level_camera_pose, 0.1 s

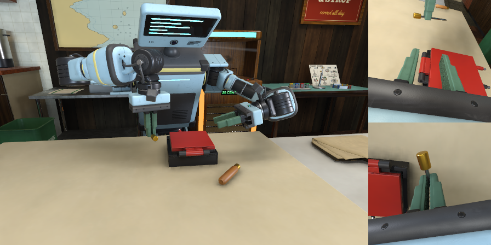R -101 231 594, -1 100 1, -90 -1 -44, 4. L 114 212 635, -96 26 -11, -12 0 99, 35. Base. Camera 373, 0 32 95, 100 0 0
R475558399499600501410499456004 L529553409404526489488500599035 B500500500

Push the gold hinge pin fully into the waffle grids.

R478558400499600501418499443000 L528553409
